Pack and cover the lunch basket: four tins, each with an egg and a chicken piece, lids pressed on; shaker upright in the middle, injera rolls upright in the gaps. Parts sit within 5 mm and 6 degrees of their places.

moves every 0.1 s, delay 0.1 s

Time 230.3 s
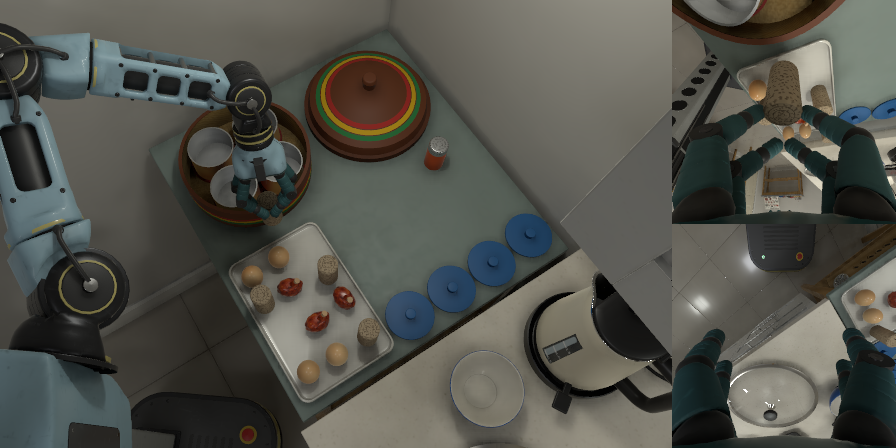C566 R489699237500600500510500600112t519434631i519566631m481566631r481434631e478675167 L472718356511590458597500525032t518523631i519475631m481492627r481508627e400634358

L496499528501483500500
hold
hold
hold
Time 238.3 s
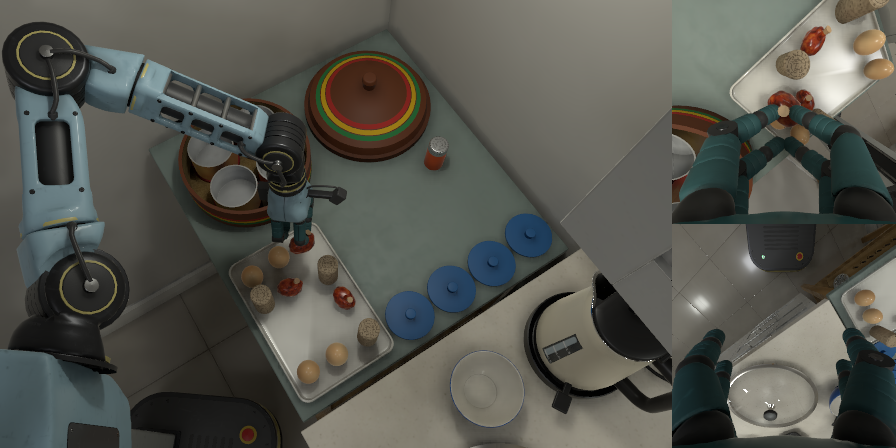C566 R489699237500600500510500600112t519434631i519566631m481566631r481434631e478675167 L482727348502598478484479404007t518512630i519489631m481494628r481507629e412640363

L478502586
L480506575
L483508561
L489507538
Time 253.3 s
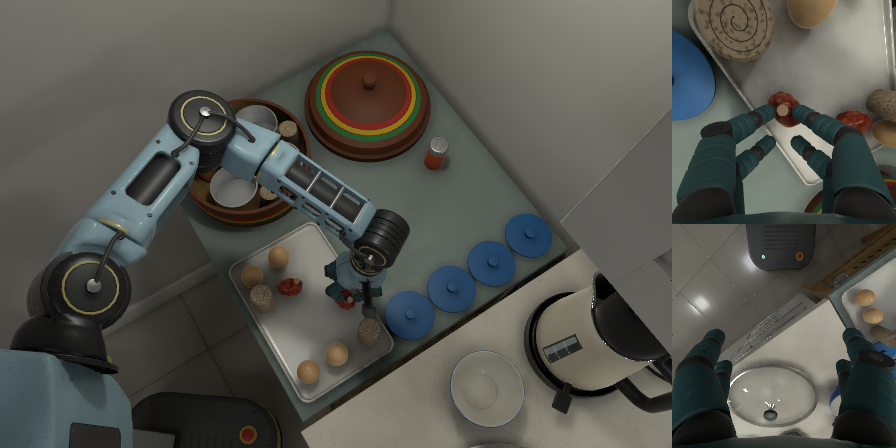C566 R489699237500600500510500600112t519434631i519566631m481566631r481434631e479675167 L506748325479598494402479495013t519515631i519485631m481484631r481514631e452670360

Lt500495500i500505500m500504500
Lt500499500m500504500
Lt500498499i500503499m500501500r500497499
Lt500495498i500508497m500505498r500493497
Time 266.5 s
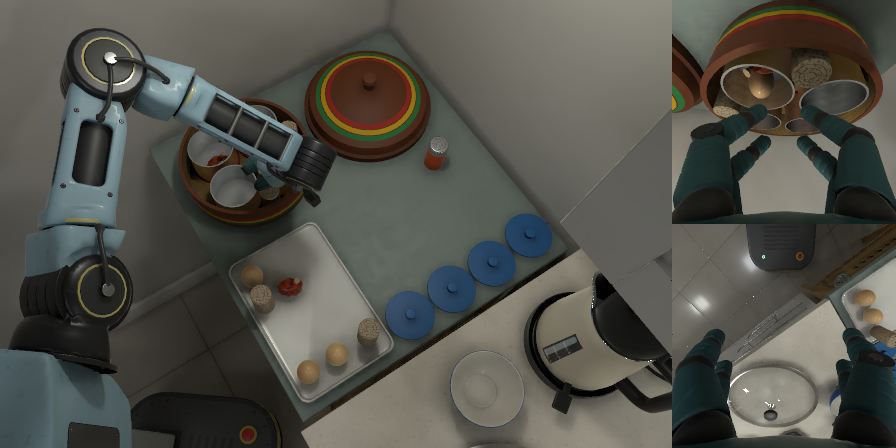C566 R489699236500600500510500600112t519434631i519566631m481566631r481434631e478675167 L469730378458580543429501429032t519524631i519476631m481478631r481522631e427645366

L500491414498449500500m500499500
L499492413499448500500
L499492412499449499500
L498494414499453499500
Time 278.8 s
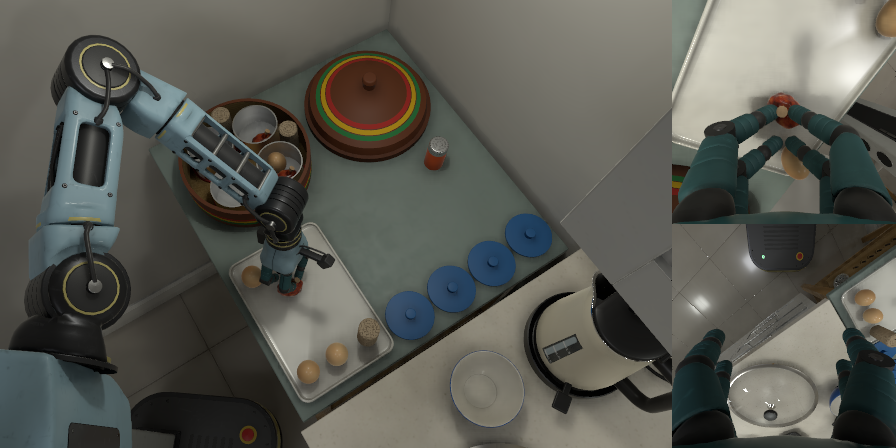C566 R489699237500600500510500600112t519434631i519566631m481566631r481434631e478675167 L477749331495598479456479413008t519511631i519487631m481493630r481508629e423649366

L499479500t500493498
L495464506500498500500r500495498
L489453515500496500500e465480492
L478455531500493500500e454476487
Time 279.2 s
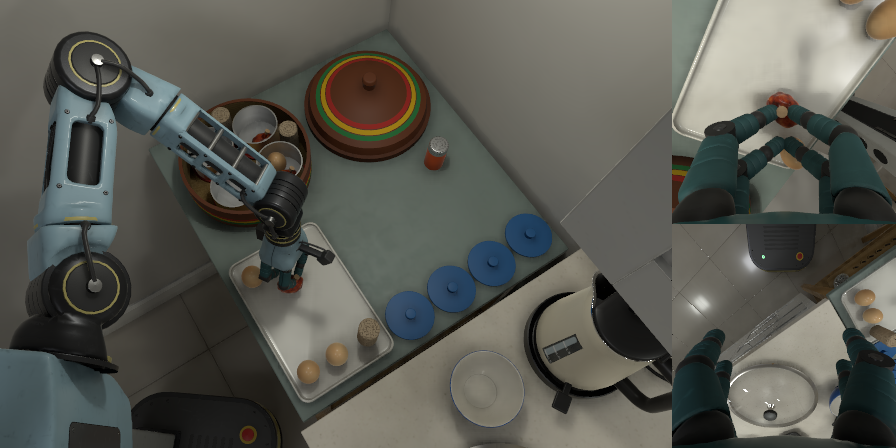C566 R489699237500600500510500600112t519434631i519566631m481566631r481434631e478675167 L477743332496598479457479412007t519511631i519488631m481494629r481507629e420647366

L469465546500490500500e451475482
L462480558500487501500e454480481
L459490564500486501500e461485481
L458496565500486501500
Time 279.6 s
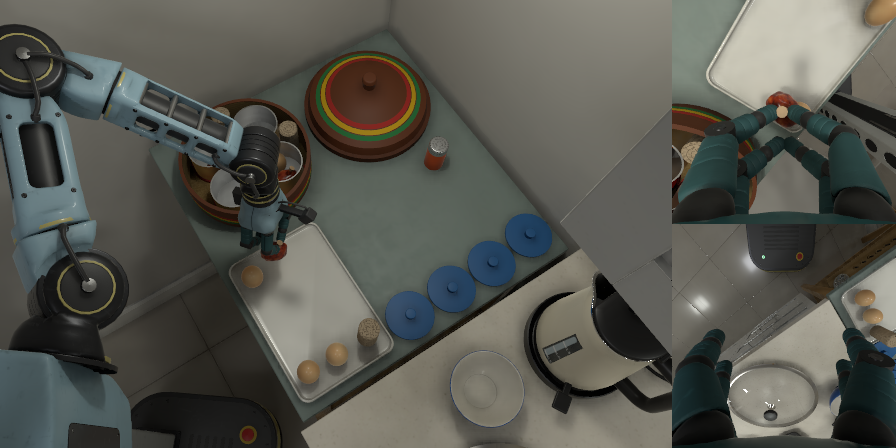C566 R489699236500600500510500600112t519434631i519566631m481566631r481434631e478675167 L469730345498598479466480408007t519511631i519488631m481494629r481507629e404638361

L459498563500487500500
L464499555500489500500
L470499544501492500500
L481499527
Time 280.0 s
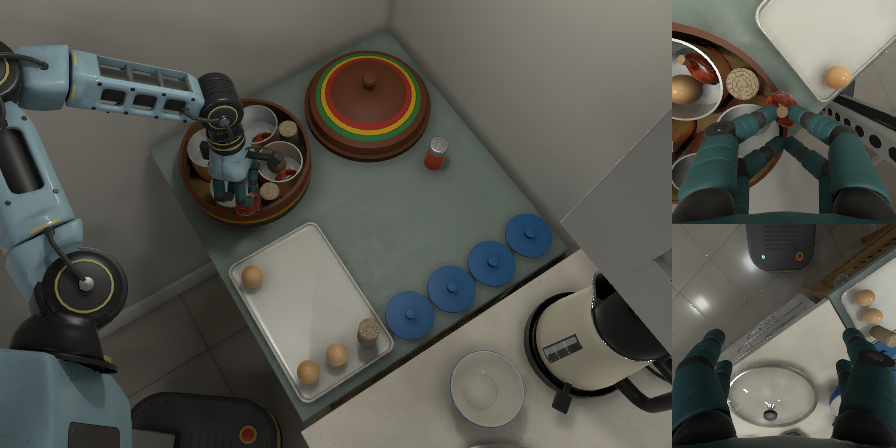C566 R489699237500600500510500600112t519434631i519566631m481566631r481434631e479675167 L456730367501598478480479404007t519510631i519488631m481494629r481507629e394636355

L490499513501498501500
hold
hold
hold
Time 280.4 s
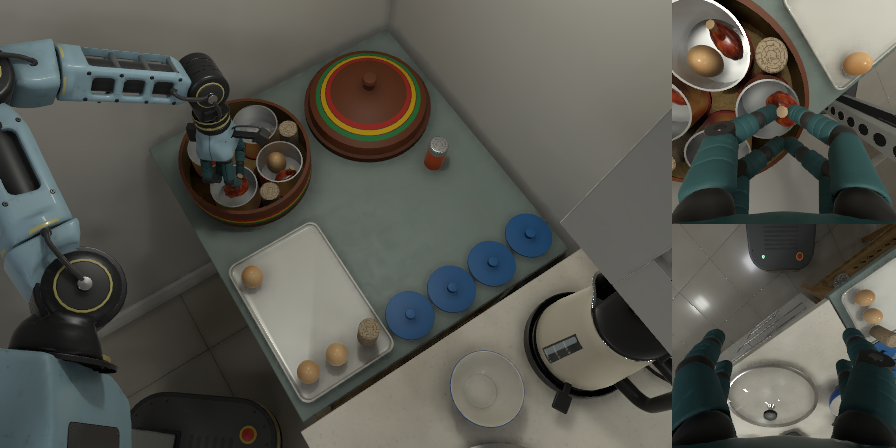C566 R489699237500600500510500600112t519434631i519566631m481566631r481434631e479675167 L452729374502598478484479403007t519510631i519488631m481494629r481507629e393636355

hold
L499515499
L499530499500499500500
L499541499
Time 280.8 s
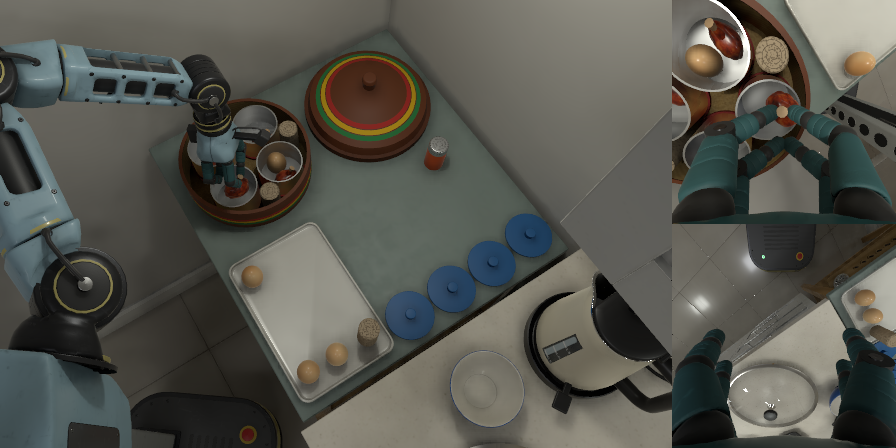C566 R489699236500600500510500600112t519434631i519566631m481566631r481434631e479675167 L452732374501598479485479403007t519510631i519488631m481494629r481507629e393636355

L500540499
L499532498501499499500e511514509
L499522498e507511506
hold
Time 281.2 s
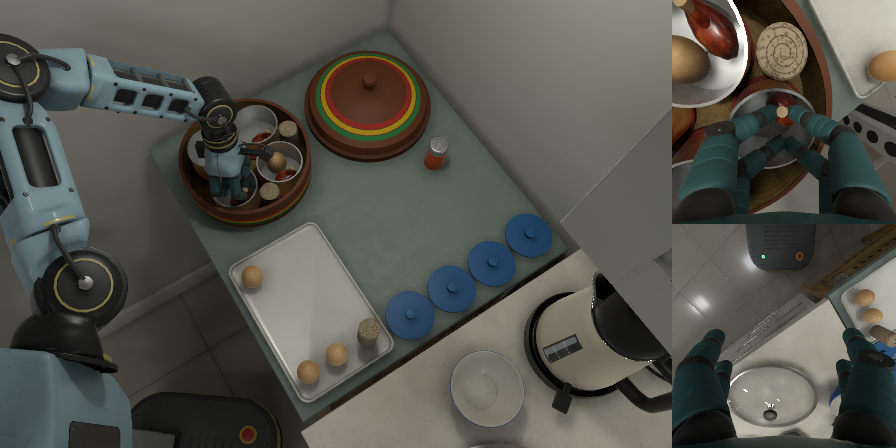C566 R489699237500600500510500600112t519434631i519566631m481566631r481434631e479675167 L452745374502598478486479403007t519510631i519488631m481494629r481507629e399641359

L499504499
hold
hold
hold
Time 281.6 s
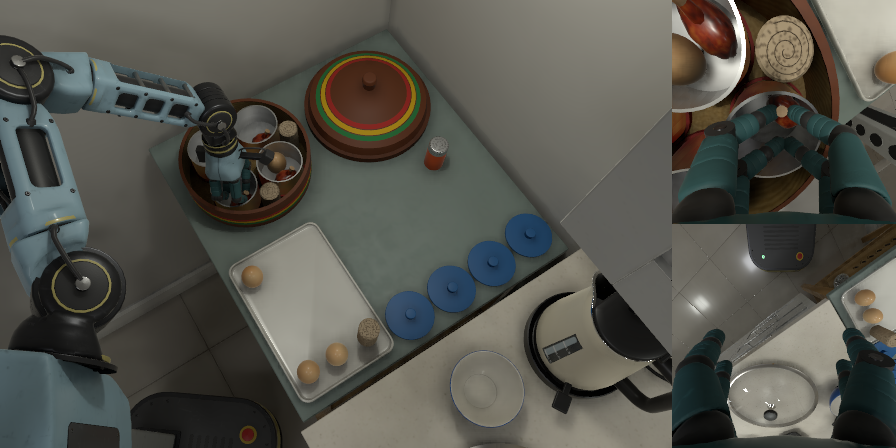C566 R489699236500600500510500600112t519434631i519566631m481566631r481434631e478675167 L452747374502598479486479403007t519510631i519487631m481494629r481507629e399642360

hold
Lt500497499i500505498m500503499r500497499
L499498499t500501500i500501500m500499500r500499500
Lt500502500i500498500m500498500r500502500
L499497500t500504500i500496500m500496500r500504500
L500494501t500504500i500496500m500496500r500504500
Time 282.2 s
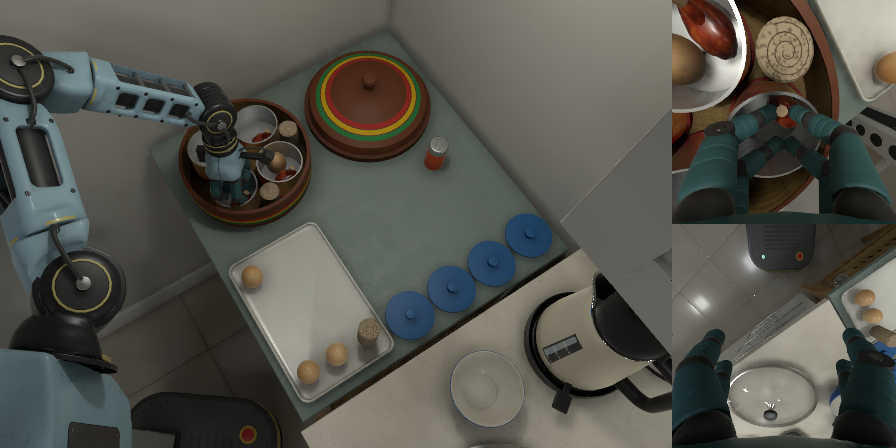C566 R489699237500600500510500600112t519434631i519566631m481566631r481434631e478675167 L452747374502598479486480403010t519512631i519486631m481493629r481507629e399642360

L502488501m500496500
L503475501500500502500t500502500i500500499m500495501r500504501
L503462497501500504500i500501500m500495502r500504502
L507456480505500512500r500504502
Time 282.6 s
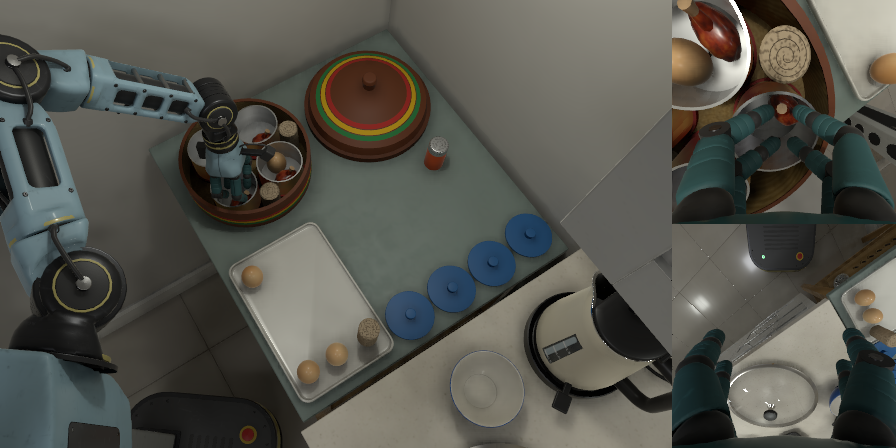C566 R489699237500600500510500600112t519434631i519566631m481566631r481434631e478675167 L453743374502598479486479403017t519516631i519483631m481488629r481511629e398641359

L512458459508500520500m500497501r500503501e516479500
L517471440511499529500e540492512
L520486429513498534500r500502500e560512522
L521500424513497536500e577538527
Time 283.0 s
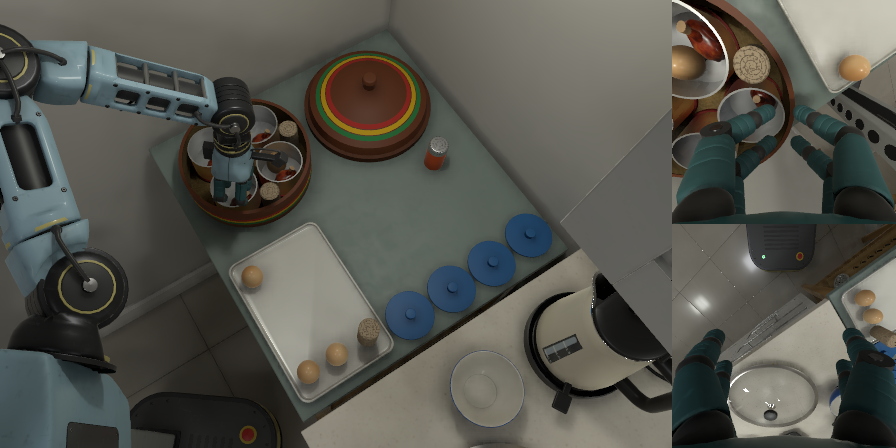C566 R489699237500600500510500600112t519434631i519566631m481566631r481434631e478675167 L455731367488598485489483402016t519516631i519484631m481484631r481515631e402634359

L521508425512497535500
L517514436510497528500
L512518451507498520500
L506514469504498511500
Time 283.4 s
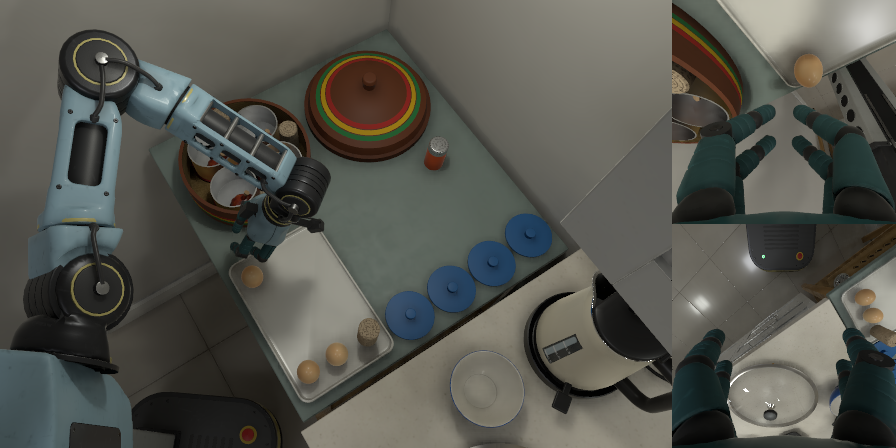C566 R489699237500600500510500600112t519434631i519566631m481566631r481434631e479675167 L461730343450587498496495400016t519517631i519484631m481484631r481517631e428649366

L501508484
hold
L499500499500500500500
hold
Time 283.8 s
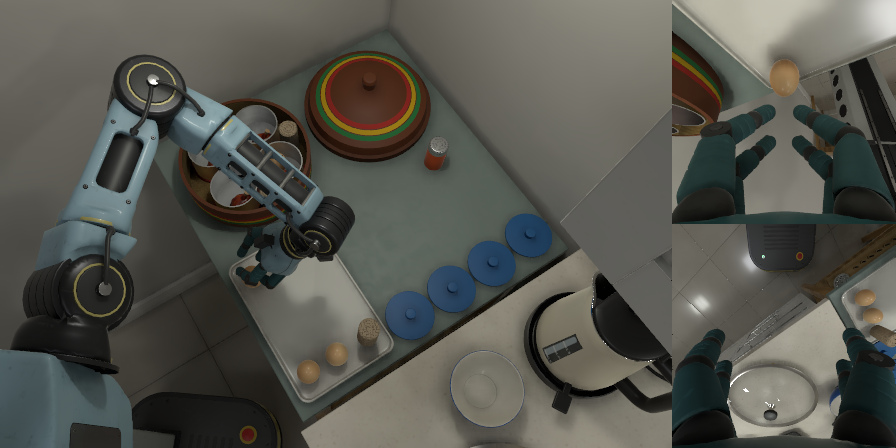C566 R489699236500600500510500600112t519434631i519566631m481566631r481434631e479675167 L463735333439579501499500400016t519517631i519484631m481484631r481517631e436658366

hold
L499500499t500512500i500488500m500488500r500511500
L497503499
L489514499t500509500
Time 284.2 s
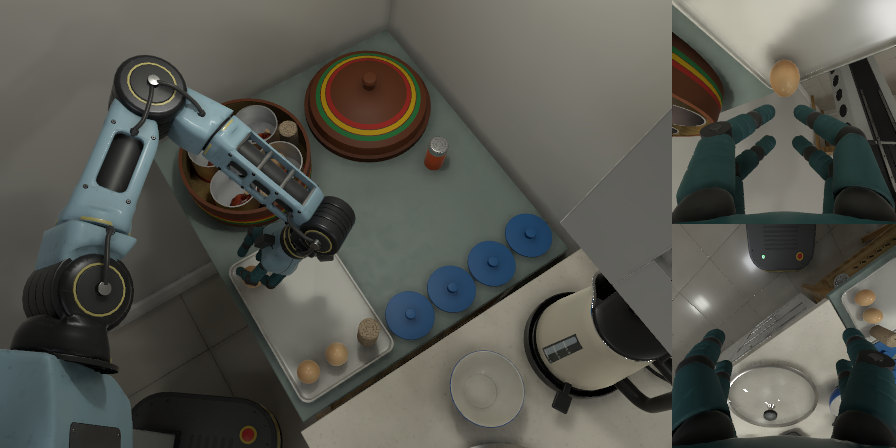C566 R489699237500600500510500600112t519434631i519566631m481566631r481434631e479675167 L464735333438579501499500400021t519519631i519482631m481482631r481519631e436659366

L482525500
L482529500r500502500
L488525500
L494516499
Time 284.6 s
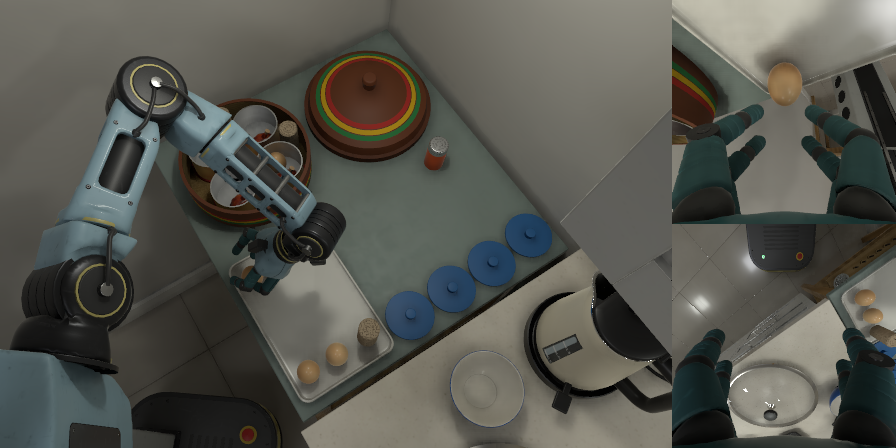C566 R489699237500600500510500600112t519434631i519566631m481566631r481434631e479675167 L459741333438579501499500400039t519528631i519472631m481472631r481527631e436659366

hold
hold
hold
L498499499
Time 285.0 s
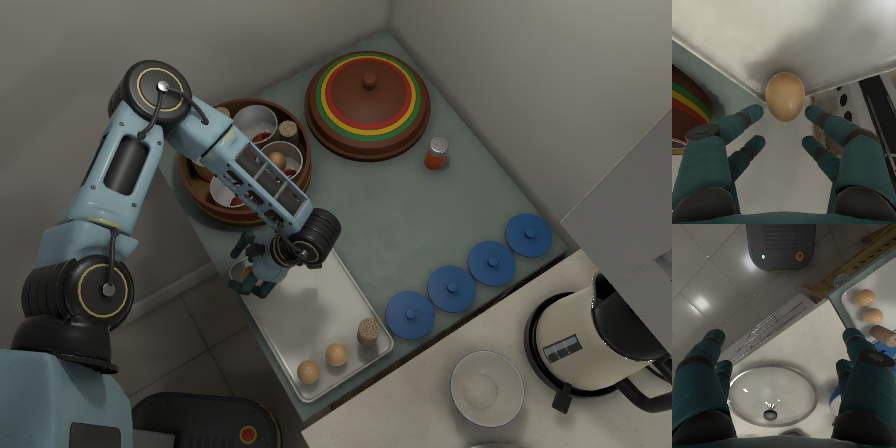C566 R489699237500600500510500600112t519434631i519566631m481566631r481434631e479675167 L458746333438579501499500400040t519528631i519472631m481472631r481528631e437661366

hold
Lt500488500i500512500m500512500r500488500
L498500499t500487500
Lt500489500i500512500m500512500r500488500
Lt500498499i500503499m500502499r500498499
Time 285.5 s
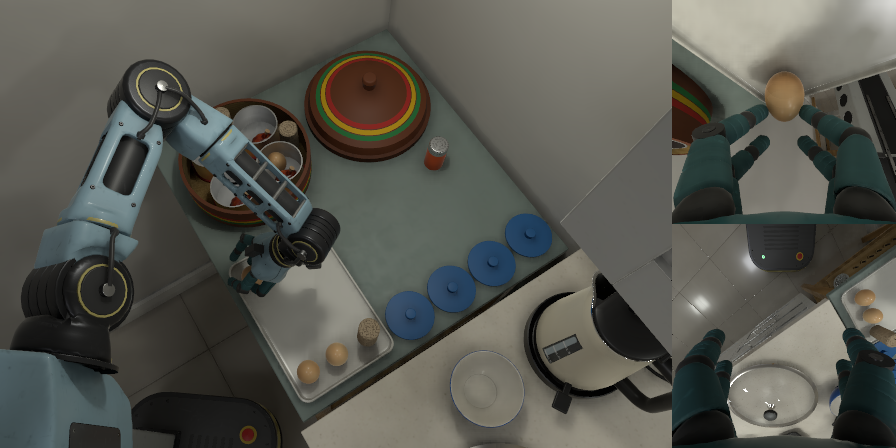C566 R489699237500600500510500600112t519434631i519566631m481566631r481434631e479675167 L458746333439579501499500400025t519520632i519479631m481479631r481520631e437660366

Lt500496497i500509496m500504497r500496497
Lt500494496i500512495m500506496r500494496
Li500511496
L499500499t500490497i500512496m500506498r500494498
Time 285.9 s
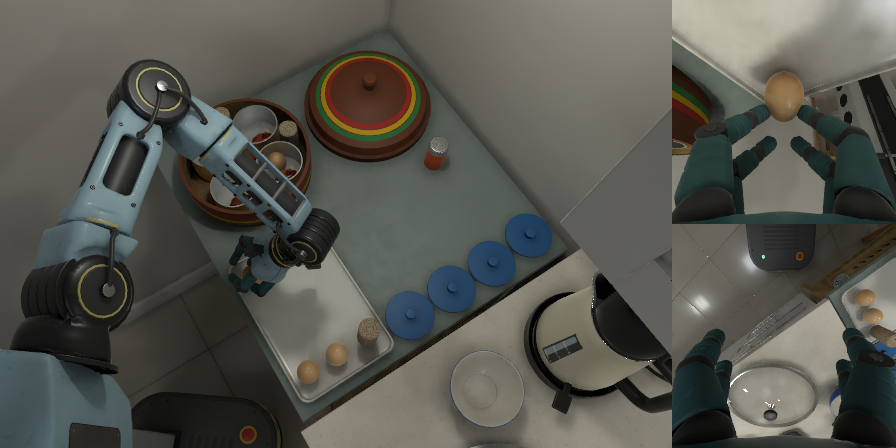C566 R489699237500600500510500600112t519434631i519566631m481566631r481434631e479675167 L458746333439579501499500400024t518520631i519480631m481486629r481514629e437660366

Lt500490498
hold
L499500499
hold
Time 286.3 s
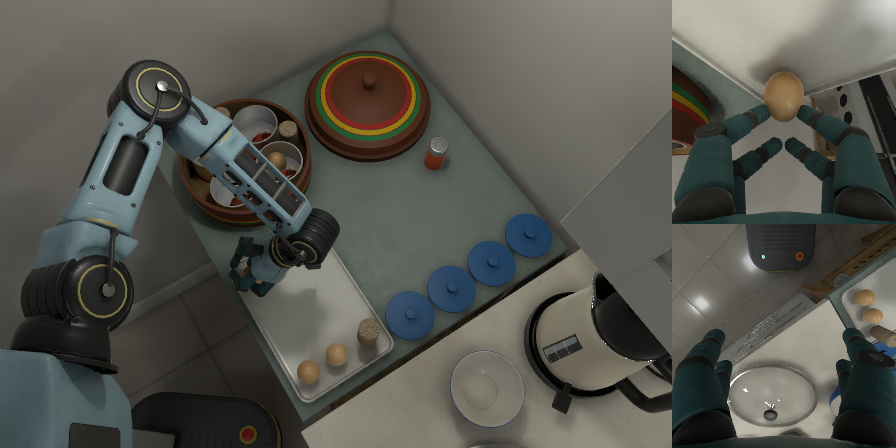C566 R489699236500600500510500600112t519434631i519566631m481566631r481434631e479675167 L458746333439579501499500400023t518519631i519480631m481491627r481508627e437660366

L499501499
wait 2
L499490499
L499477501
L499460510500504500500
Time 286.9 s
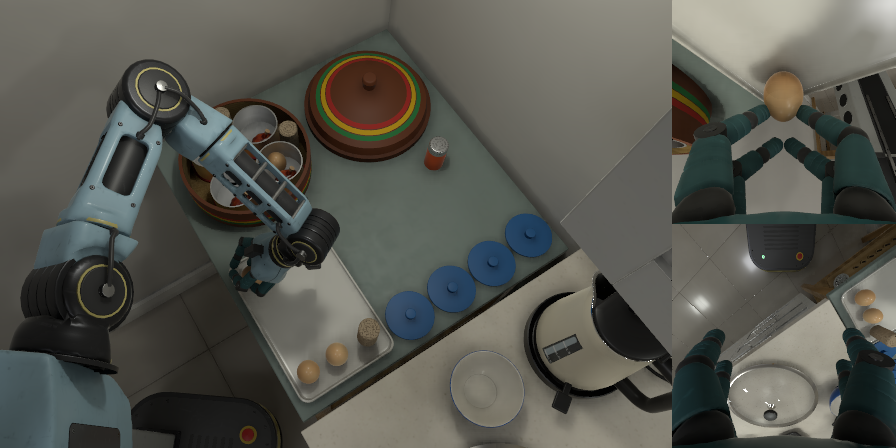C566 R489699237500600500510500600112t519434631i519566631m481566631r481434631e479675167 L458745333439579501499500400023t518519631i519479631m481492627r481508627e437660366

L498450523500508500500
L497455544500515501500
L496467562500521501500
L497482574500526501500
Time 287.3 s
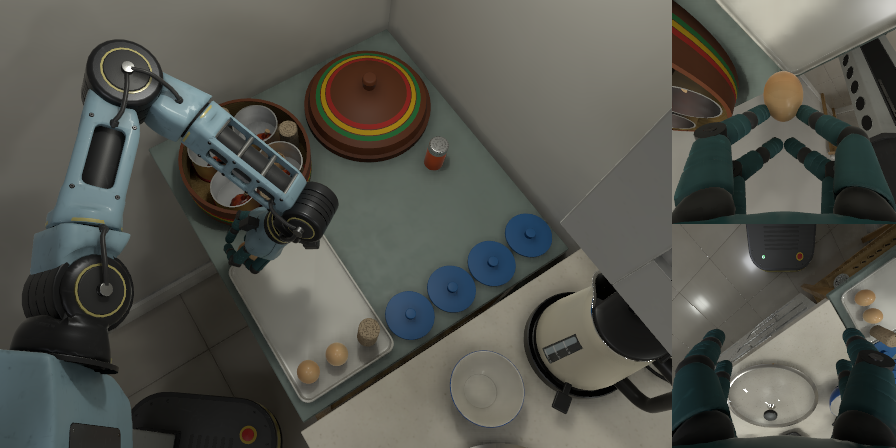C566 R489699236500600500510500600112t519434631i519566631m481566631r481434631e479675167 L458730342439579507488500401023t518519631i519479631m481492627r481508627e430651366

L497491580501530501500e481481498
L496496582501533500500
L496497583501535500500
L495498583501535500500
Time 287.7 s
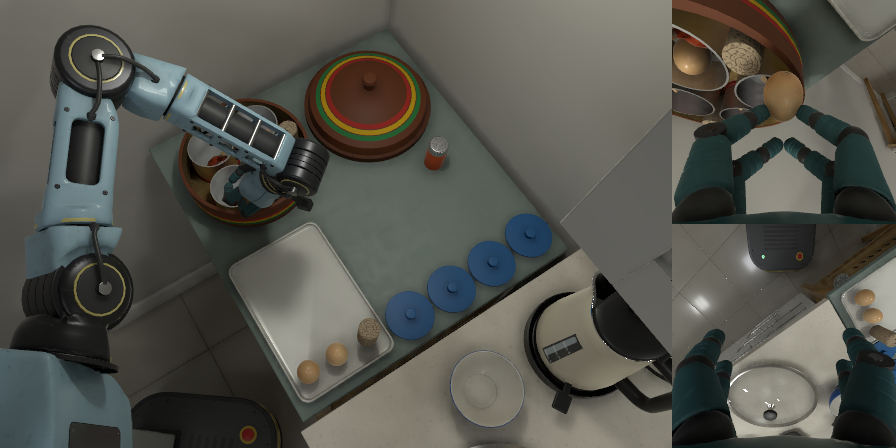C566 R489699237500600500510500600112t519434631i519566631m481566631r481434631e479675167 L458727366444579524460499408023t518519631i519479631m481492627r481508627e424644365

L495498583501534500500
L496498583502532500500
L496498581502529500500e491493497
L496497572502524500500
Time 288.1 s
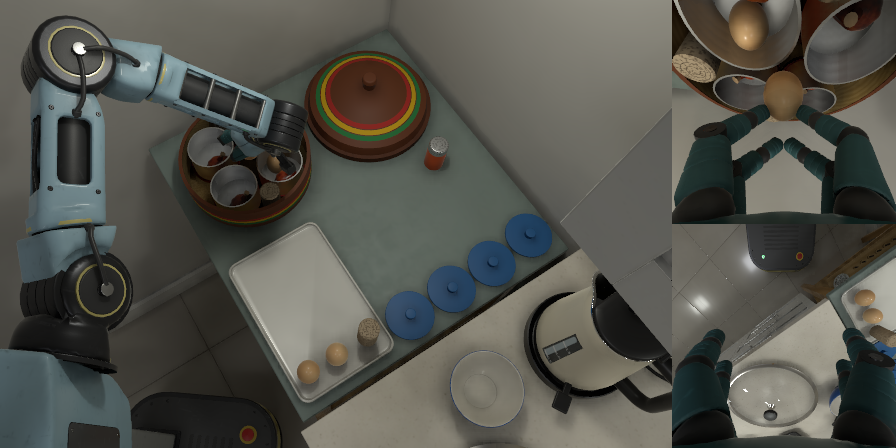C566 R489699237500600500510500600112t519434631i519566631m481566631r481434631e478675167 L457727394457579543429499430023t518519631i519479631m481492627r481508627e420638364

L497497558501518499500
L497497537
L498498518
hold
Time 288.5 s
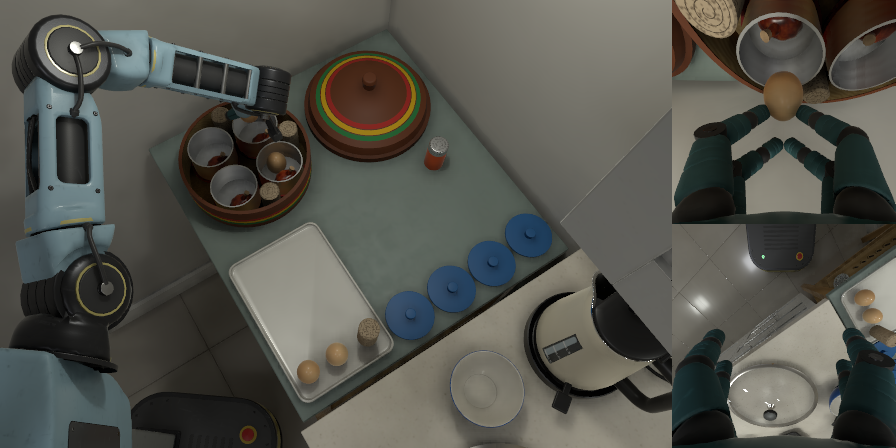C566 R489699237500600500510500600112t519434631i519566631m481566631r481434631e478675167 L457727416468579552415500447023t518519631i519479631m481492627r481508627e418637363

L499499501501501500500
hold
hold
L498514500
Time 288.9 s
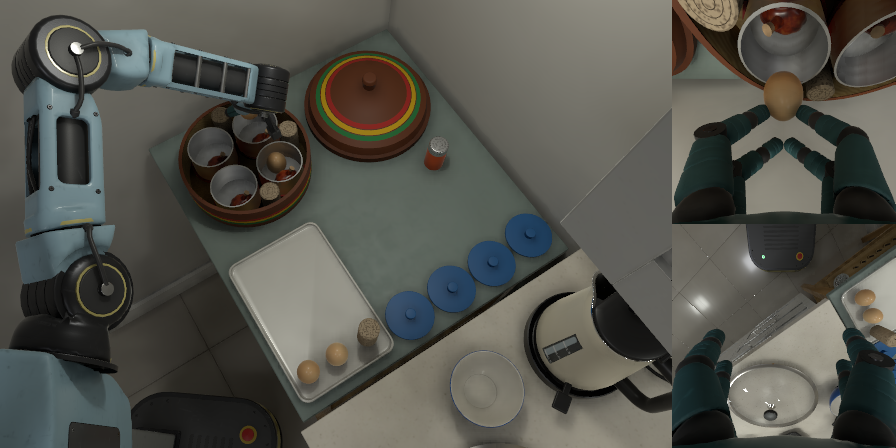C566 R489699236500600500510500600112t519434631i519566631m481566631r481434631e478675167 L457727417468579553414500448023t518519631i519479631m481492627r481508627e418637363

L498529500
L498539500
L499539500
L498531499
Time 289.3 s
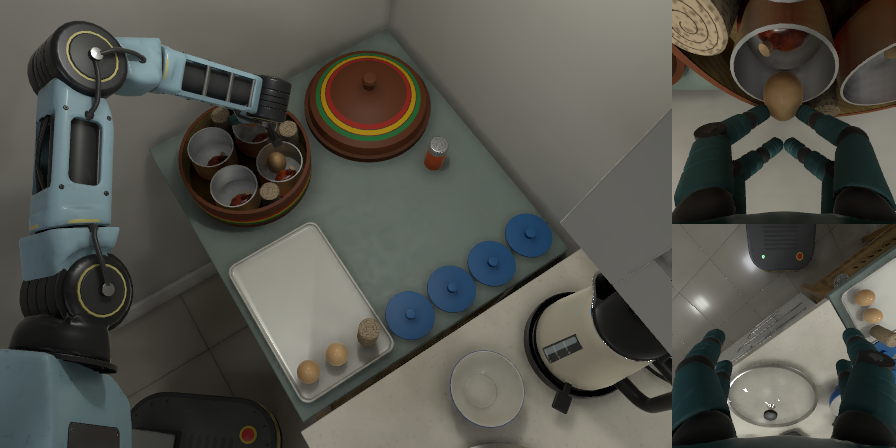C566 R489699236500600500510500600112t519434631i519566631m481566631r481434631e478675167 L456735418468579553414500448023t518519631i519479631m481492627r481508627e421641365

L498522498
L498511498
hold
L499500499
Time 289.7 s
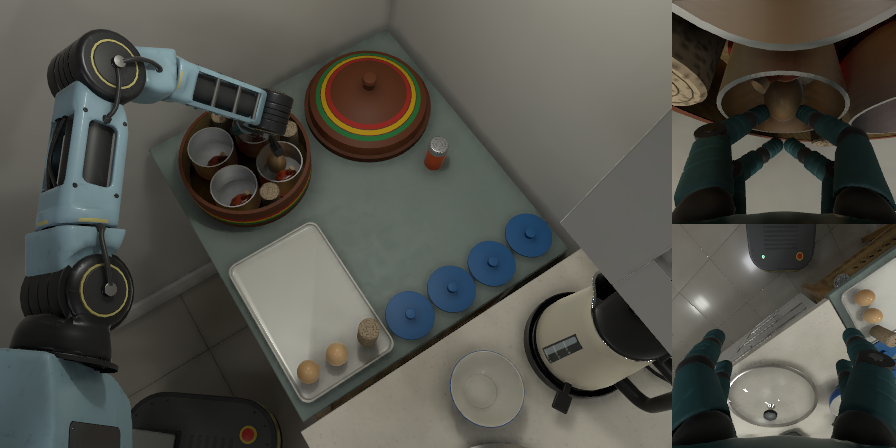C566 R489699237500600500510500600112t519434631i519566631m481566631r481434631e478675167 L456744418468579553414500448023t518519631i519479631m481492627r481508627e425645366

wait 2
Lt500496499i500507498
L499498499t500501500i500500499
L499497499t500502500i500498500m500498500r500502500
L499496499t500504500i500496500m500495501r500505501
L500492498
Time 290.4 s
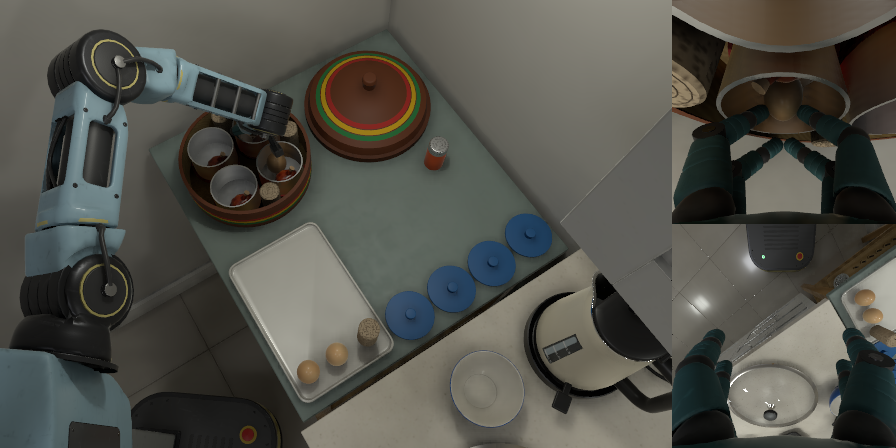C566 R489699237500600500510500600112t519434631i519566631m481566631r481434631e478675167 L456744418468579553414500449025t518520631i519478631m481492627r481508627e425645366

L500487495i500499500m500493502r500508502
L504478482500499500500m500492502r500509502
L508472466500497500500m500491503r500509503
L514474446500494500500m500493502r500507502e492492498
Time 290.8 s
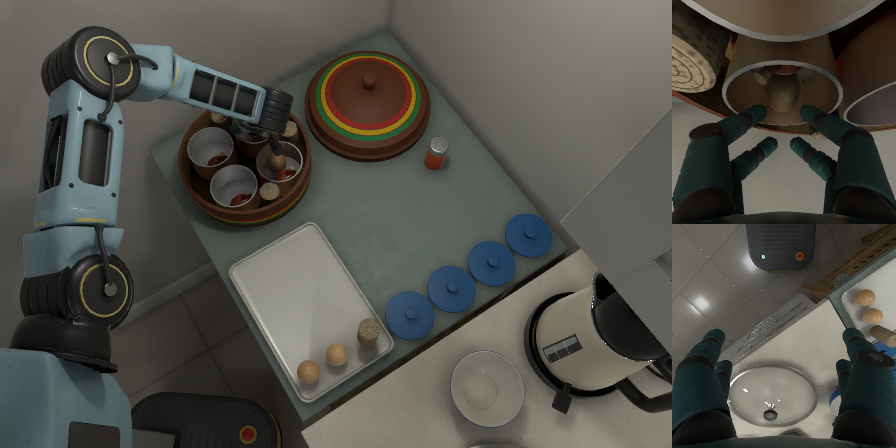C566 R489699237500600500510500600112t519434631i519566631m481566631r481434631e478675167 L457740416468579553414500448031t518523631i519476631m481484629r481516629e423643365

L518482431500491500500e499501500
L520491421500489500500m500497501e508514503
L522497417500487500500
L522500416500485501500
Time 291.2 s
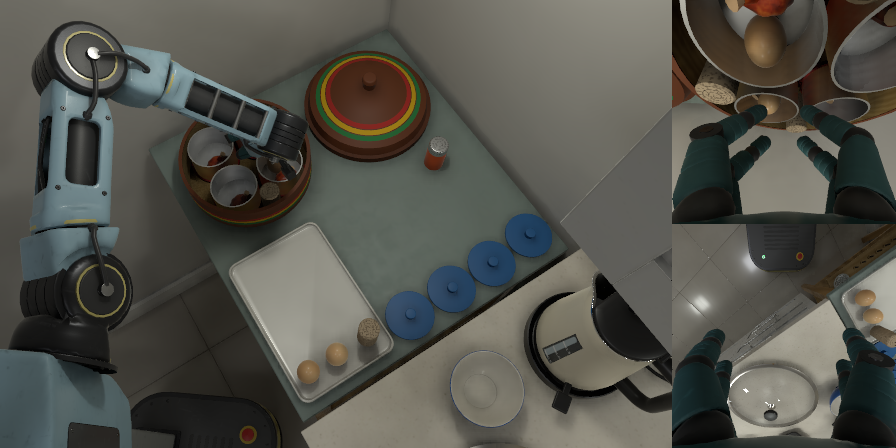C566 R489699236500600500510500600112t519434631i519566631m481566631r481434631e478675167 L462733395465579550419501442031t518523631i519476631m481478631r481522631e422642365

L522501416499484501500
L522501416499483501500
L522500415499482500500
L522500415500482500500
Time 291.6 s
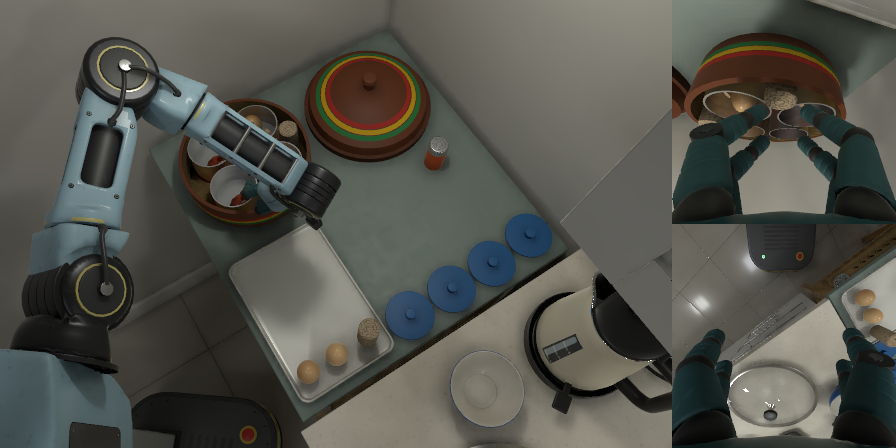C566 R489699237500600500510500600112t519434631i519566631m481566631r481434631e479675167 L469734371457579544428500430031t518523631i519476631m481477631r481523631e431652366

L522501415500482500500
L522501415500482501500
L522501415500482501500e552541474
L522501415499483501500e553533469
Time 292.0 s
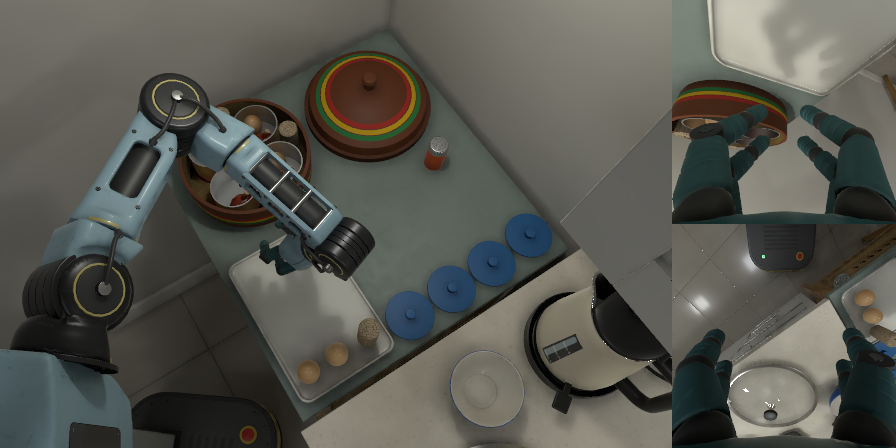C566 R489699237500600500510500600112t519434631i519566631m481566631r481434631e479675167 L477734339449579534446501416031t518523631i519476631m481477631r481523631e445668363

L522500415499484500500e553524465
L522500415499486500500e554515461
L521500417500487500500e554505457
L518500426500489500500e548497459
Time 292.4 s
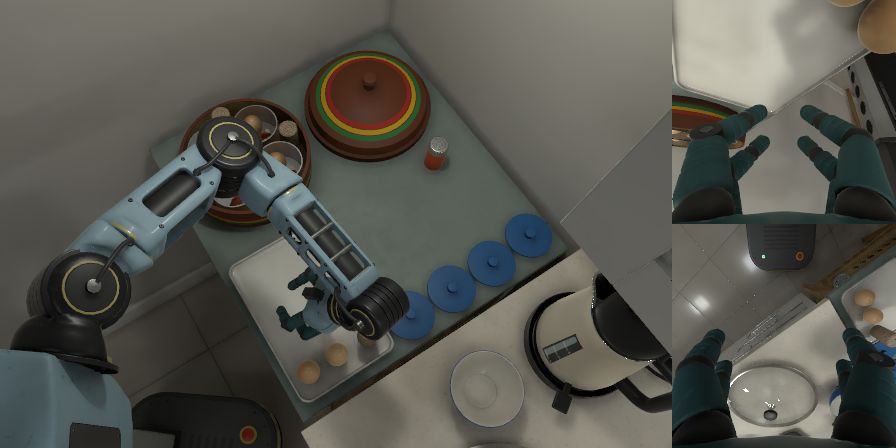C566 R489699237500600500510500600112t519434631i519566631m481566631r481434631e479675167 L484734311443579523462500407031t518523631i519476631m481477631r481523631e463677352

L515500439500492499500e539492464
L509500461500495499500e524494476
L504499480e512495488
hold
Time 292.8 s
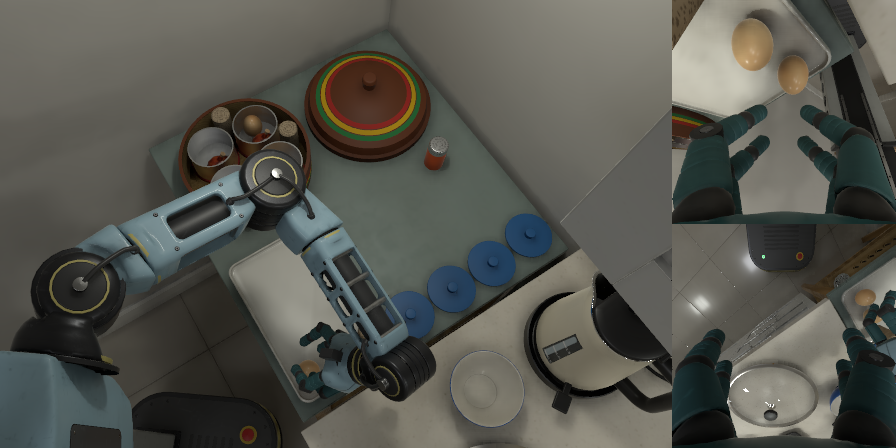C566 R489699236500600500510500600112t519434631i519566631m481566631r481434631e479675167 L490735290441578518472501404031t518523631i519476631m481477631r481523631e476676339

hold
hold
L499500499
L494507500t500505500i500496500m500495500r500505500
